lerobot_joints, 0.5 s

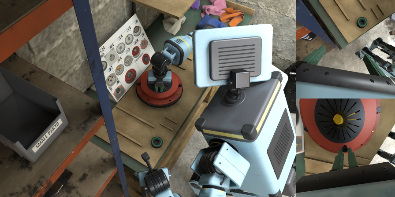R joints 140 12 -90 89 -74 94 -43, 496 -3 127, 0 0 -100, -86 -51 1, 14. L joints 150 115 -79 138 119 -93 -15, 289 398 155, 33 -35 -88, -72 -70 0, 110. Torso joints 303. Base. Camera 89 724 1237, 31 -48 -82, -84 -55 0
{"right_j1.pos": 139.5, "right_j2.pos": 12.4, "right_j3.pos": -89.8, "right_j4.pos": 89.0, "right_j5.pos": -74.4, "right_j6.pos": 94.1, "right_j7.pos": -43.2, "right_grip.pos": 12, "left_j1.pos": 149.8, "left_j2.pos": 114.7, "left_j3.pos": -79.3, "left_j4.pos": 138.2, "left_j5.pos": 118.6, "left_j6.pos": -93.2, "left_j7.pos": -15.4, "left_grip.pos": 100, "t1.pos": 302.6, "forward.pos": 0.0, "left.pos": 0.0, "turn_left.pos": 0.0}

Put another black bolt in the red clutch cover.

{"right_j1.pos": 138.0, "right_j2.pos": 2.0, "right_j3.pos": -91.4, "right_j4.pos": 73.3, "right_j5.pos": -76.3, "right_j6.pos": 93.1, "right_j7.pos": -49.0, "right_grip.pos": 0, "left_j1.pos": 150.0, "left_j2.pos": 114.5, "left_j3.pos": -78.9, "left_j4.pos": 138.1, "left_j5.pos": 119.0, "left_j6.pos": -93.5, "left_j7.pos": -15.1, "left_grip.pos": 100, "t1.pos": 299.9, "forward.pos": 0.0, "left.pos": 0.0, "turn_left.pos": 0.0}
